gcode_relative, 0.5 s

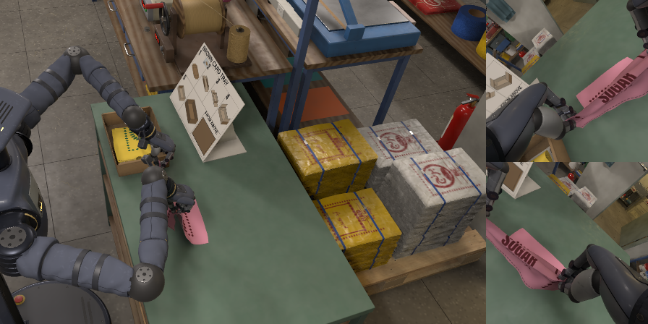R 524 -69 1001, -11 2 -99, 98 15 -10, 0, tips 14 34 124, 22 47 124, 3 47 125, -10 43 56, -22 42 51. L 522 134 1002, -11 -2 -99, -99 12 11, 0, tips 14 -34 125, 24 -48 125, 5 -47 125, -10 -43 56, -22 -42 51. Base. Camera 245 -1033 2270, 31 62 -72, 93 -34 11

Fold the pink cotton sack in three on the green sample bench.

T1 G91 G1 X0.8 Y0.0 Z0.6
